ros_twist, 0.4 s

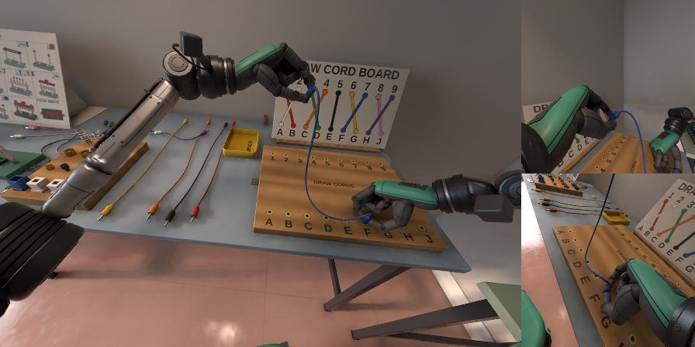R 376 -308 825, -8 30 -95, 92 39 4, 2, tips 18 33 107, 19 56 109, 6 45 63, -10 43 56, -22 42 51. L 537 -174 1053, -36 -81 -47, -46 59 -66, 1, tips 16 -35 125, 16 -58 125, 7 -45 62, -10 -42 56, -22 -41 51. Base. Camera 215 -18 1162, 70 -18 -69, -19 -98 6

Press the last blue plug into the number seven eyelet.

right_twist: {linear: {x: 0.002, y: -0.001, z: 0.011}, angular: {x: 0.00, y: 0.00, z: 0.00}}
right_gripper: {position: 0.005}
right_thumb: {thumb_x: -0.003, thumb_y: -0.047, thumb_z: 0.026}
right_index: {index_x: -0.009, index_y: 0.052, index_z: 0.032}
right_middle: {middle_x: 0.000, middle_y: 0.000, middle_z: 0.000}
right_ring: {ring_x: 0.000, ring_y: 0.000, ring_z: 0.000}
right_little: {little_x: 0.000, little_y: 0.000, little_z: 0.000}
left_twist: {linear: {x: 0.000, y: 0.000, z: 0.000}, angular: {x: 0.00, y: 0.00, z: 0.00}}
left_gripper: {position: 0.001}
left_thumb: {thumb_x: 0.000, thumb_y: 0.000, thumb_z: 0.000}
left_index: {index_x: 0.000, index_y: 0.000, index_z: 0.000}
left_middle: {middle_x: 0.000, middle_y: 0.000, middle_z: 0.000}
left_ring: {ring_x: 0.000, ring_y: 0.000, ring_z: 0.000}
left_little: {little_x: 0.000, little_y: 0.000, little_z: 0.000}
cmd_vel: {linear: {x: 0.000, y: 0.000}, angular: {z: 0.000}}
